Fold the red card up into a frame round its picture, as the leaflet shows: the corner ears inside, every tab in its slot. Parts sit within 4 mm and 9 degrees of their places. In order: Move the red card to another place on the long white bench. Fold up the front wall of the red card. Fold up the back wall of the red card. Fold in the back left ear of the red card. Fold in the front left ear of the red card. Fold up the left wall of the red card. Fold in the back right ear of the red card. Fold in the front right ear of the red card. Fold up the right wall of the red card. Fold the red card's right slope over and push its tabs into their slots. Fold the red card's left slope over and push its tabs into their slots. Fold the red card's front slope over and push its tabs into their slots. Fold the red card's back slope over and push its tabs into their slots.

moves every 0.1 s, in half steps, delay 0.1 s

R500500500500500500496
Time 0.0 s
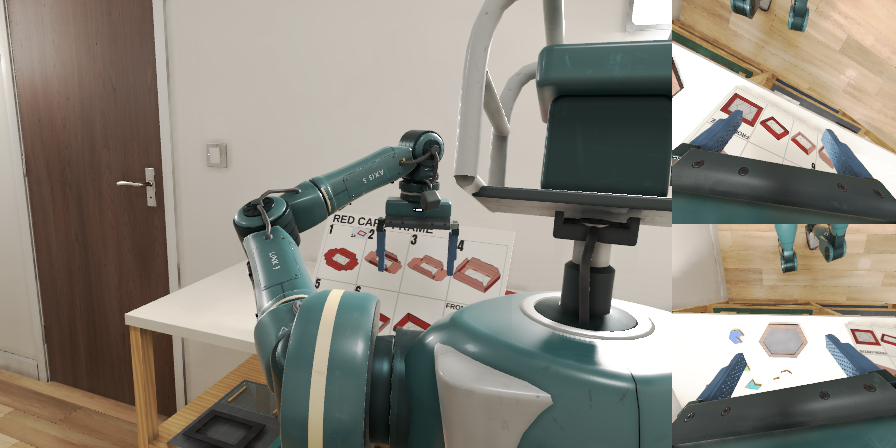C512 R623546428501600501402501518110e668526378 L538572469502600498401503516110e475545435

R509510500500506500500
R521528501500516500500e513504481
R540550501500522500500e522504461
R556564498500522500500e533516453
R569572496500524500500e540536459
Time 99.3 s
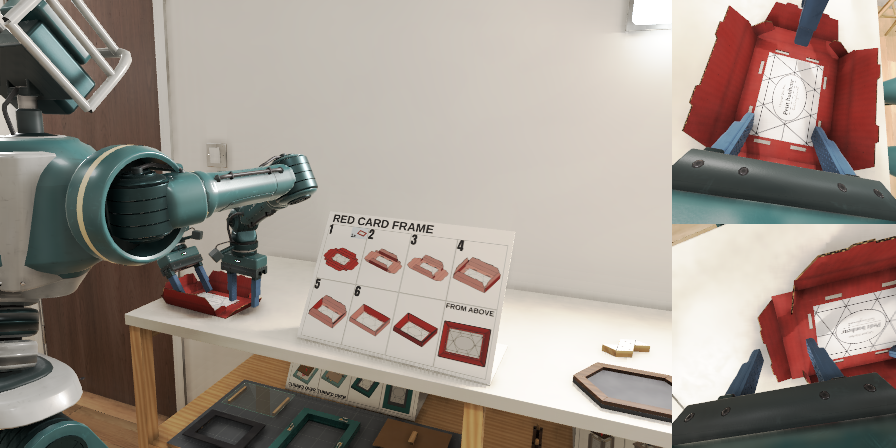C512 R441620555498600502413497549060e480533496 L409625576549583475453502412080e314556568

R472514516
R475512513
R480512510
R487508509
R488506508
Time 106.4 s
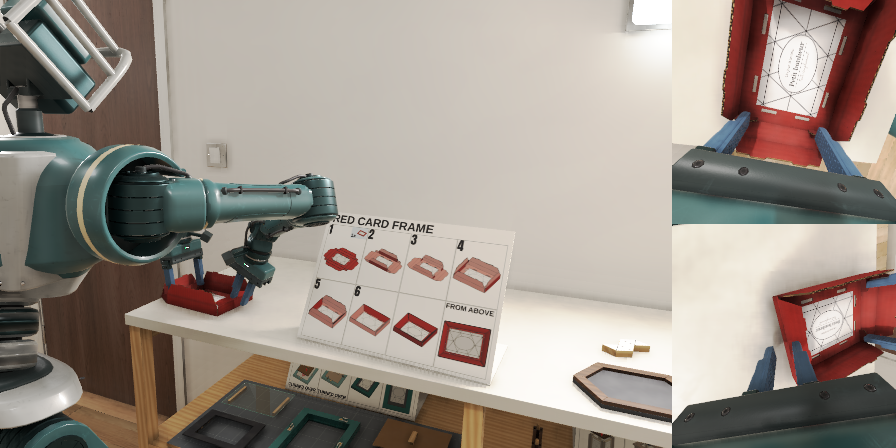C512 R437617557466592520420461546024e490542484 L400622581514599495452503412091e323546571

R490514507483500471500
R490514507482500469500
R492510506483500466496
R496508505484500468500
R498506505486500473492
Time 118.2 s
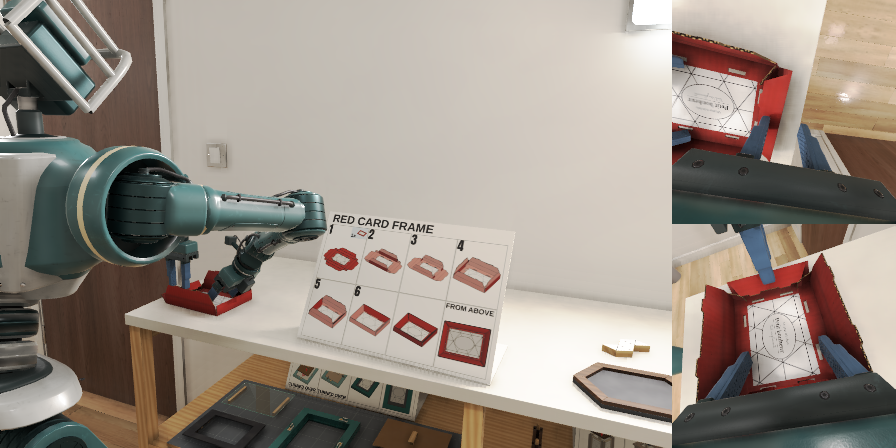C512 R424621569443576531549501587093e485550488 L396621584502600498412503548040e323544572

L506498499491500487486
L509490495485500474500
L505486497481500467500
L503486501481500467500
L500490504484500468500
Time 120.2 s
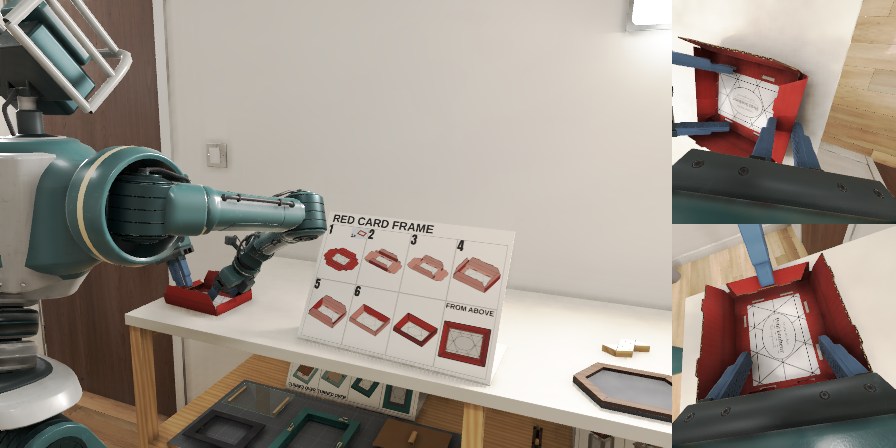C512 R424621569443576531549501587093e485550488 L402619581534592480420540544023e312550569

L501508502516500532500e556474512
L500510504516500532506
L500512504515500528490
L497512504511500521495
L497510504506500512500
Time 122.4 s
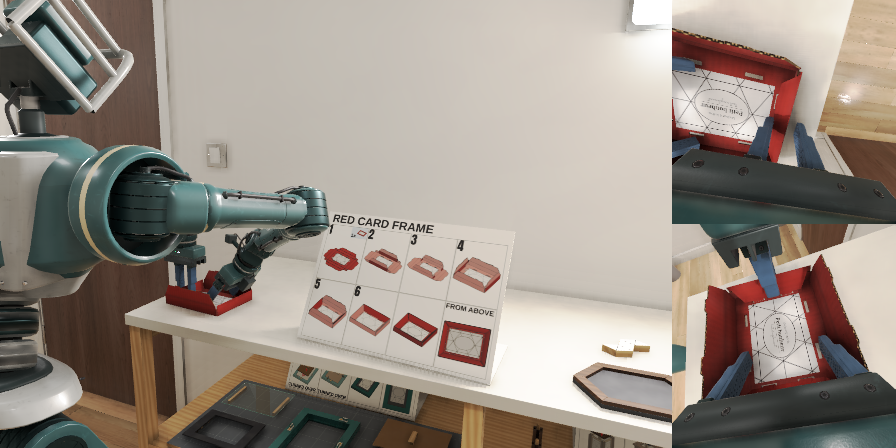C512 R425619568444577530549502587093e486547488 L402622581501600497412502548030e328544572

R504500498500498500460 L501456497499500498470
R502504499500500500460 L502450481498500496500
R501504497500500500464 L502446456496500493500
R499506498 L503454440495500489500
R498508501 L504470428493500490500
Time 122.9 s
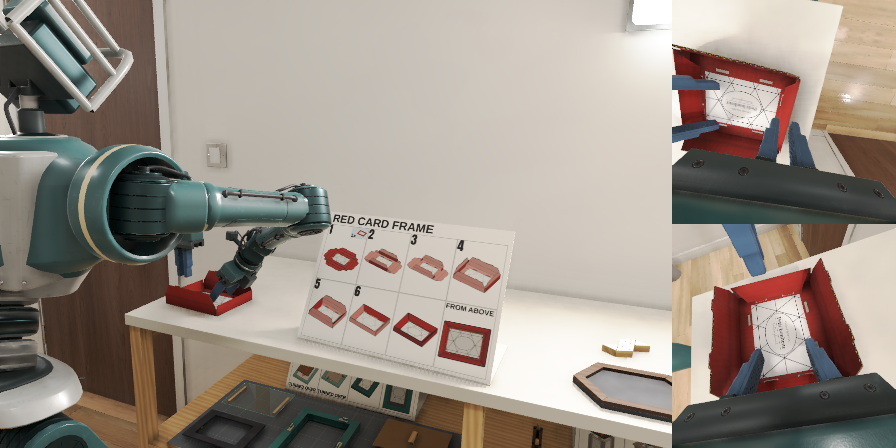C512 R426618567443577530548501588053e487547487 L402609577504600497413505548010e325538572

R496510502 L509488426493500490500
R497510504 L512504427493500490500
R497512504 L513524433493500490500
R496516502 L513538442495500489500
R498524501 L513542464495500489500e502520499
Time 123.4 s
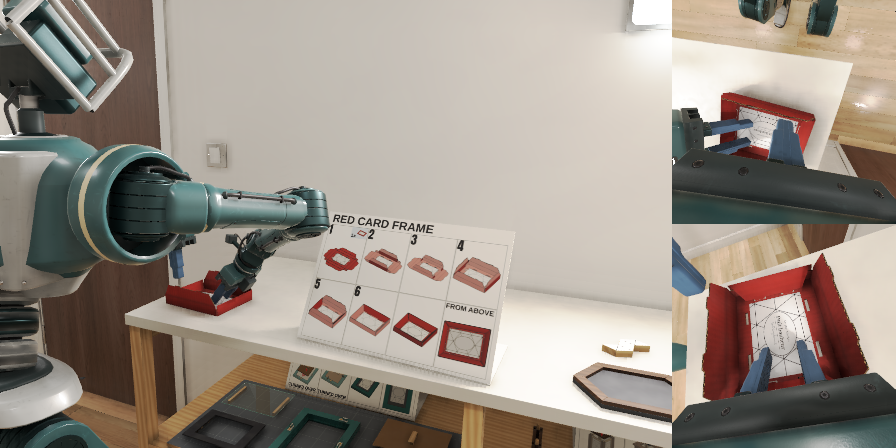C512 R425620568443577530548502588035e486548488 L404607558513599491413516548000e322539572

R500528500e492510506 L511536486495500489500
R500530500e492508506 L504522500
Re495508503
hold
hold
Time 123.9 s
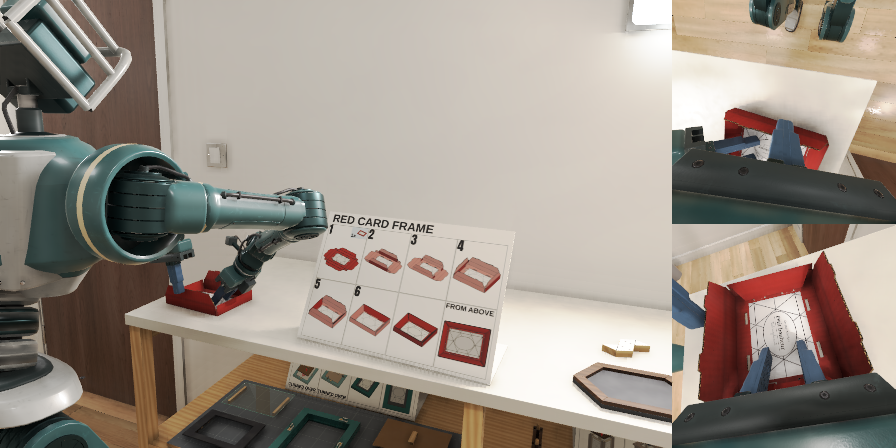C512 R425621568443576531548501588035e486549488 L406614553520597488415523547000e322543571

hold
hold
hold
L502500504
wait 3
L508502520
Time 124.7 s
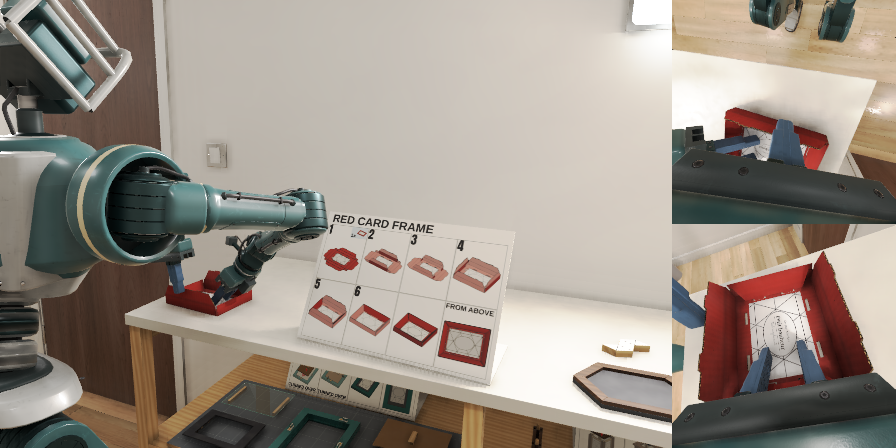C512 R425621568442576530548501588035e486549488 L406613553520597488415523547000e322543571

L516504539
L522506547
L524508546
L521516541
L516522532
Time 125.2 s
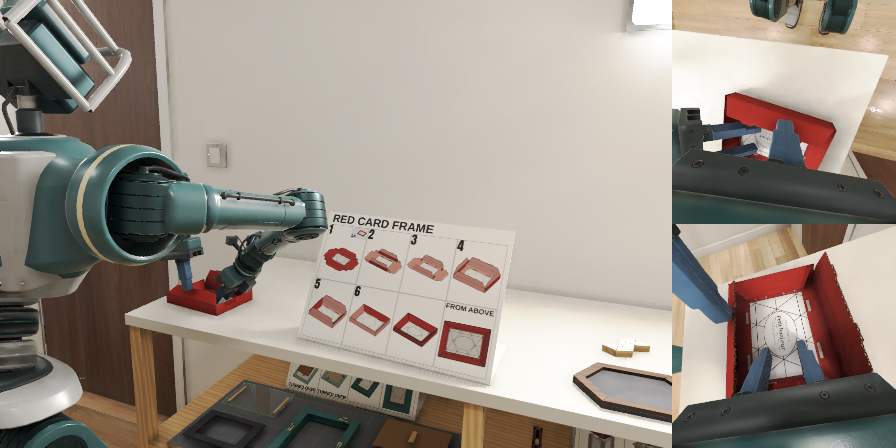C512 R425621569443576531549501587036e486549488 L410614561519597487415523547000e324544572

L512526523
L508528516
L504528507
L501526502500500500500
L499526498
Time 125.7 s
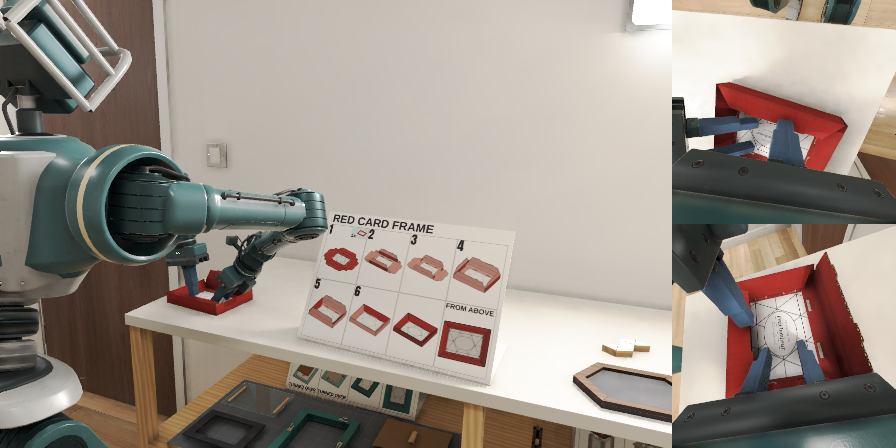C512 R425621569443576531549501587036e486549488 L412620564520597488415523547000e327546571

L498524496
L498520492
L497516490
L495514491
L495514489
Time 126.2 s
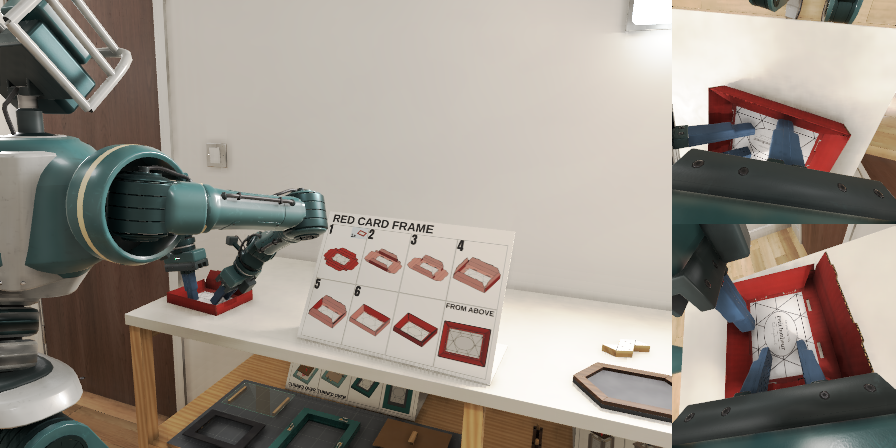C512 R425621569443576531549501587036e486549488 L412622563520597488415523547000e327548571

hold
L497508495
L501498506
L508484520
L517460534
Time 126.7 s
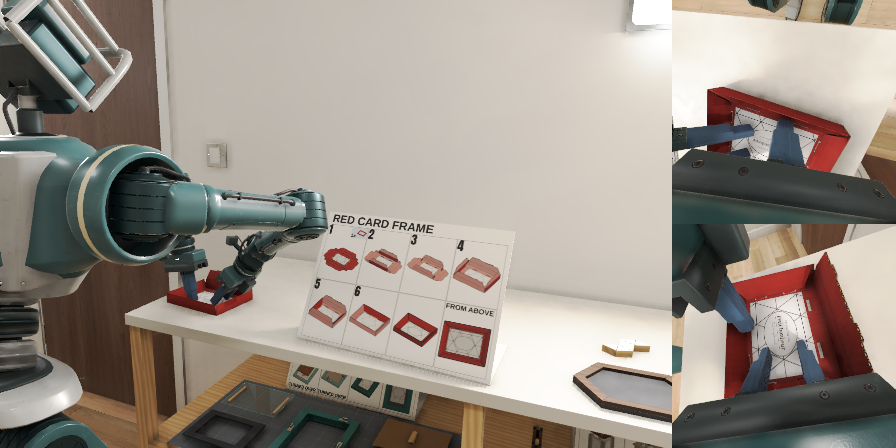C512 R425621569442576531549501587036e486549488 L412622564520597488415523547000e327548571

L525442539
L526438545
L526444552
L529456557
L533466560
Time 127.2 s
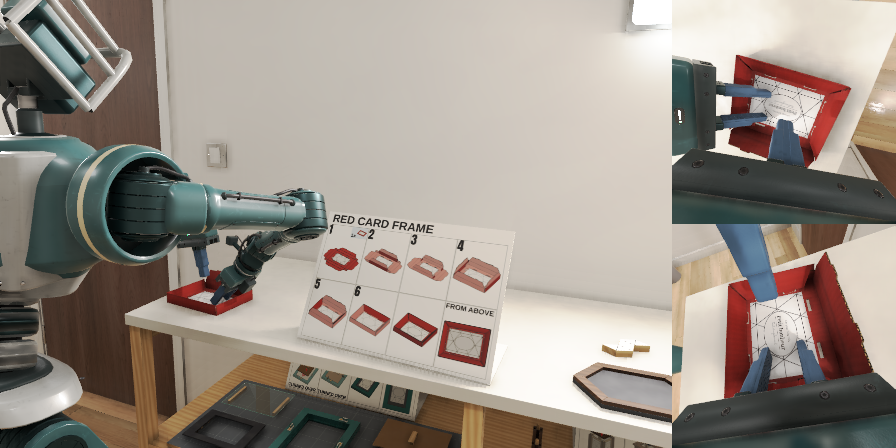C512 R425621569443576531549501587036e486549488 L418608575520597488415523547000e331542572

L535482563
L536498567
L534524561
L526544552
L514548531
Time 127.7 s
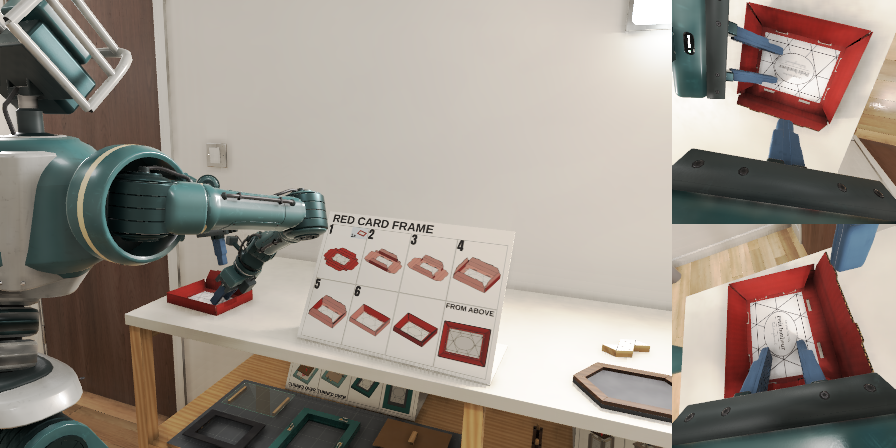C512 R425621569442576531549501587036e486549488 L427607590520597487415523547000e343542571

L504540512
L499524503
hold
hold
hold
L501504502
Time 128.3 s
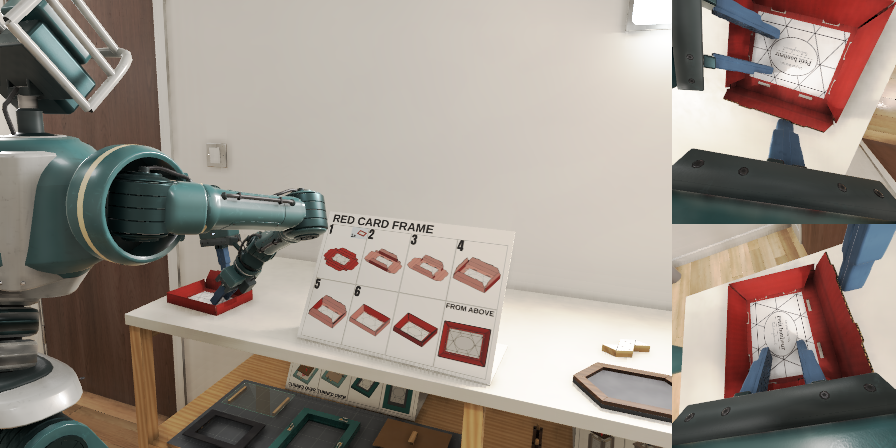C512 R425621569442576531549501587036e486549488 L428613592520597488415523547000e347546569

hold
L500506500
hold
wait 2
L496502488500504500500
L489504474500506500500
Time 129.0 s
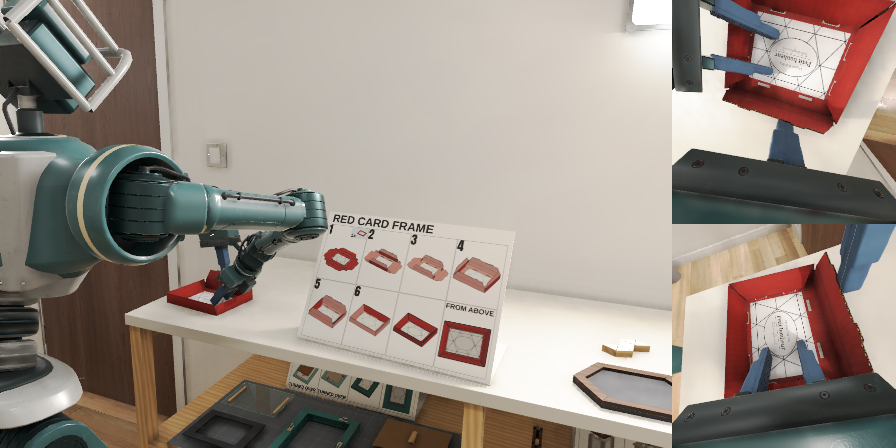C512 R425621569442576531549501587036e486549488 L427614592520597488415523547000e346546569

L484508464
L480512461
L482522464e472500503
L485526472
L490528480
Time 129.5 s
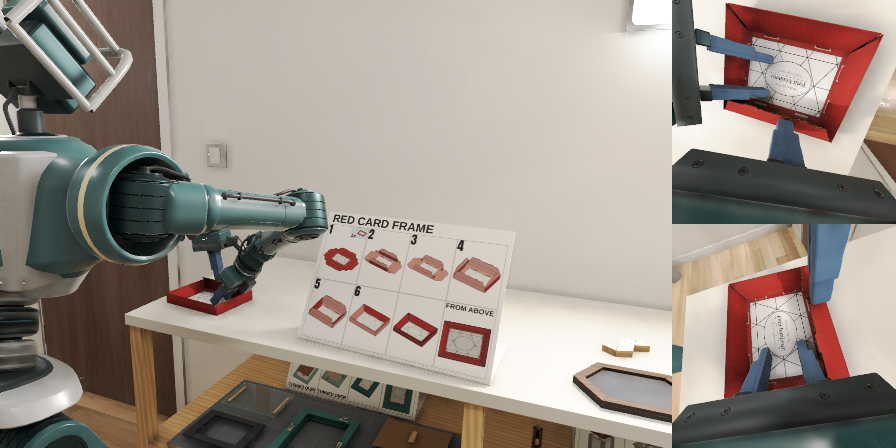C512 R425621569442576531548501588036e486549488 L424615584520597489416523549000e340546571

L495530487
L499532494
L501528502
L502528504
L503528505
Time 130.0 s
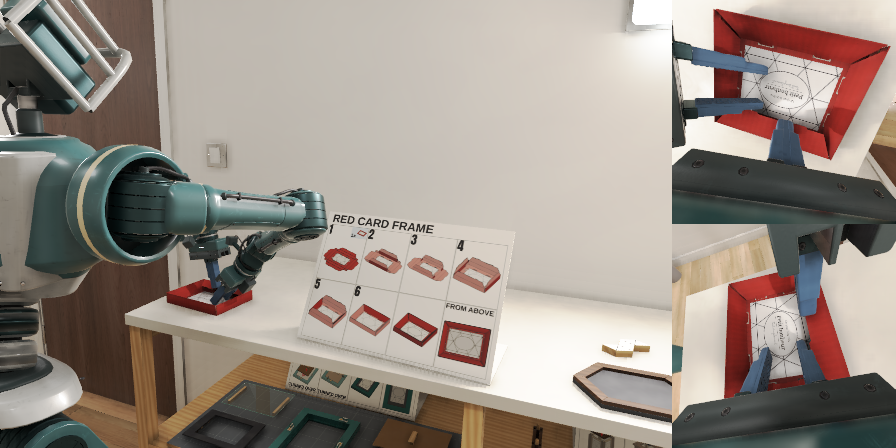C512 R425621569442576531548501588035e486549488 L423620582520597488416523549000e339548571

L504526507
L505520509
L505518511
L505514511
hold
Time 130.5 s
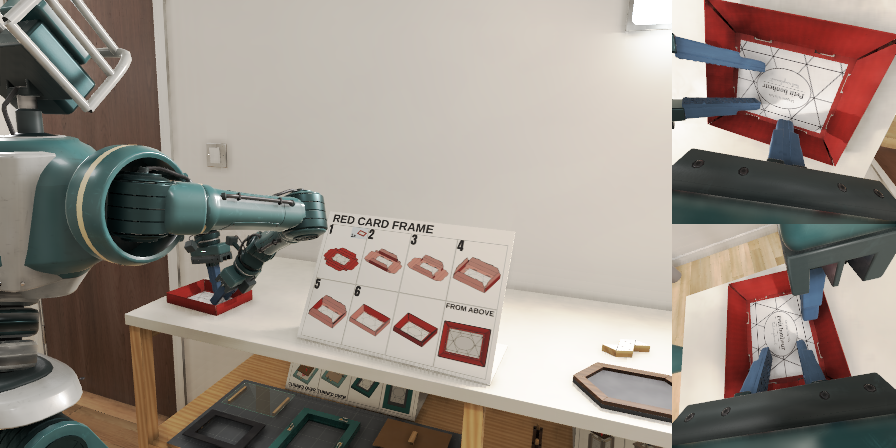C512 R425621569442576531548501588035e486549488 L423623583519597487416523549000e341550570

L503510510
L495500498
L489492488
L491490487
hold
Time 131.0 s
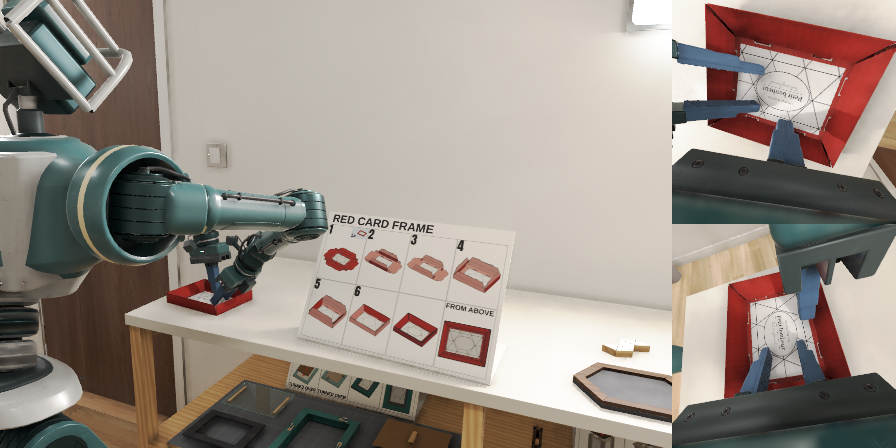C512 R425621569442576531548501587035e486549488 L422622581519597487416523549000e339549570

hold
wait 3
L499502503
hold
hold
hold
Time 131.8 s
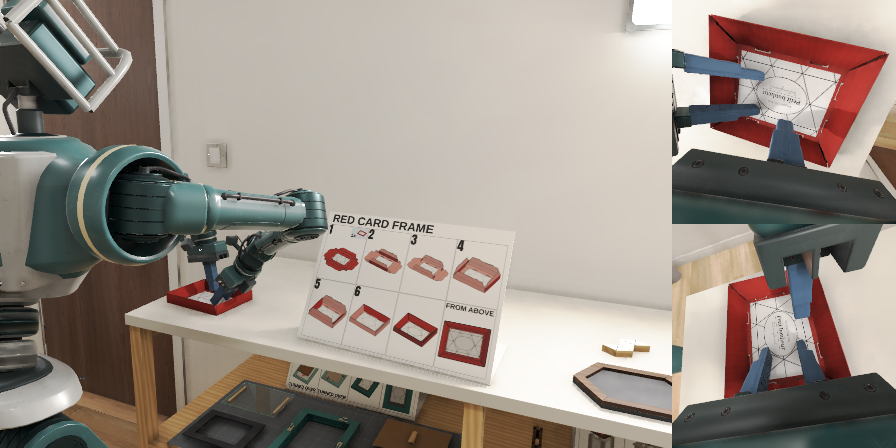C512 R425621569442576531548501587035e486549488 L422621580519597488416523549000e338549571

R504504495497502495500 L485466497
R511474495497506495500 L466430491
R517436489 L447414493
R518406482500502500500 L436418497500500500540
R518400477 L430428504498500501540
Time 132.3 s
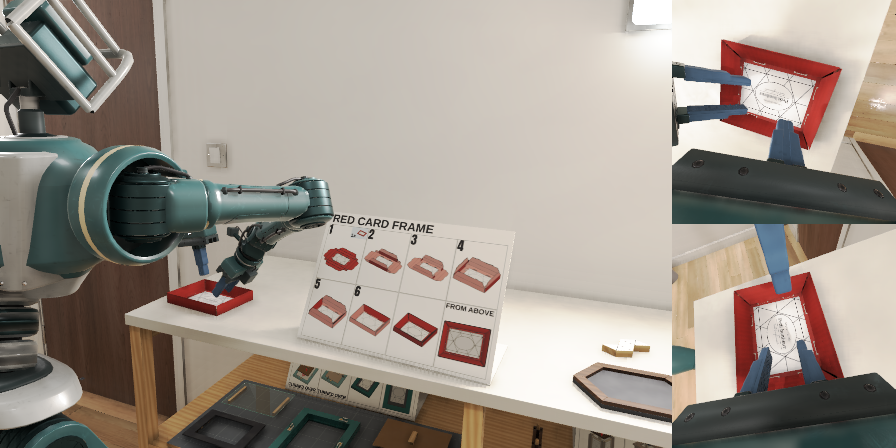C512 R427612567445577532551501586035e488543487 L414608579520597488416523549000e330543572

R518404477500500500525 L429436507498500501540
R518412473 L429444507498500501540
R515420472e515474477 L432452503500500500540e435474486
R512438476e514464470 L445466503
R511462481e509468478 L462480506
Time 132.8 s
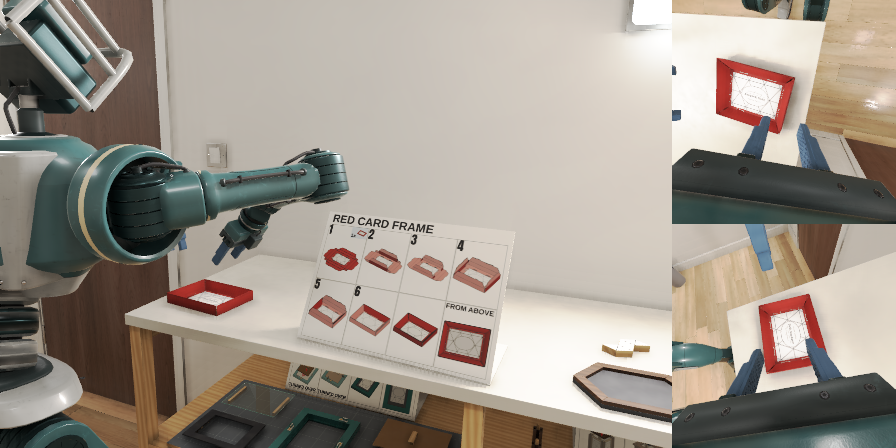C512 R432589560445577532551501586060e495530477 L396592581520597488416523549043e311535570

R505482488e503484489 L480492506
Re501496497
hold
hold
hold
hold
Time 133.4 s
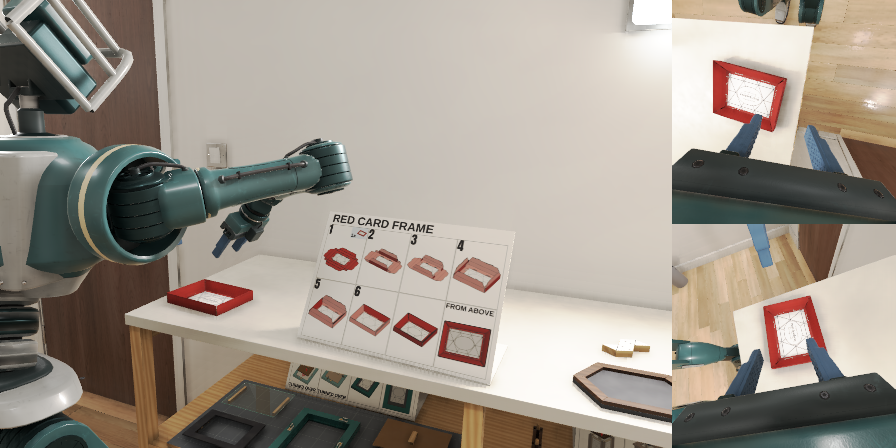C512 R433585558445577532551501586060e496525474 L392591582520597487416523549060e307534569

L499500498
R499500498
L499500498
hold
hold
hold
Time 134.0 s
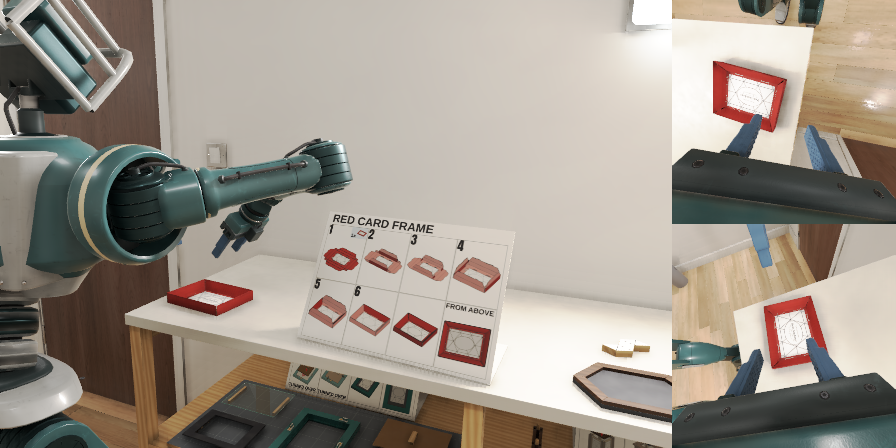C512 R432585558445577532551501586060e496525474 L392591581520597487416523549060e307534569

hold
hold
hold
hold
hold
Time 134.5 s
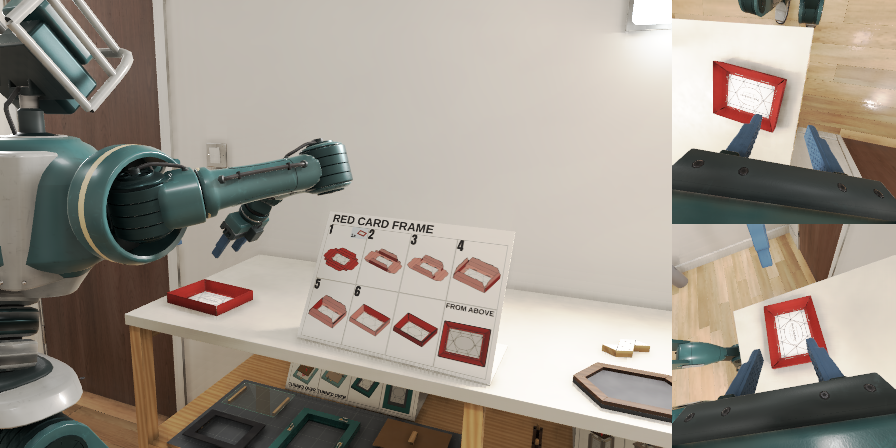C512 R432585558445577532551501586060e496525474 L392591581520597487416523549060e307534569

done
